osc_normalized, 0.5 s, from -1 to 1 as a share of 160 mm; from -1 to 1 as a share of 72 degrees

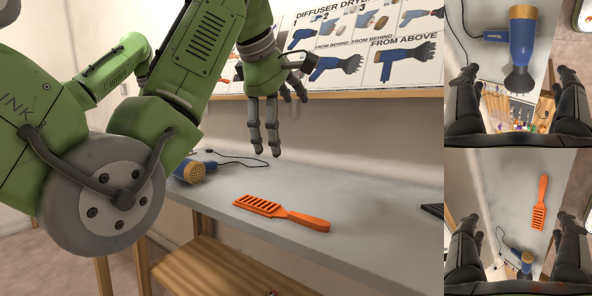R 434 -207 230, 59 -1 -81, -81 2 -59, 126, tips 18 -75 147, 18 74 147, -18 74 147, -18 -74 146. L 491 242 181, 32 6 -95, -95 7 -31, 126, tips 19 74 147, 18 -74 147, -18 -74 146, -18 74 146. Base. Camera -17 -416 293, 76 61 -22, 62 -78 -4

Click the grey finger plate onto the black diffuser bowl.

[0.005, -0.001, -0.002, 0.000, 0.000, 0.000, -1.00, 0.000, 0.000, 0.000, 0.000, 0.000, 0.000, 0.000, 0.000, 0.000, 0.000, 0.000, 0.000, 0.160, -0.233, 0.027, 0.000, 0.000, 0.000, -1.00, 0.000, 0.000, 0.000, 0.000, 0.000, 0.000, 0.000, 0.000, 0.000, 0.000, 0.000, 0.000, 0.000, 0.000, 0.000]
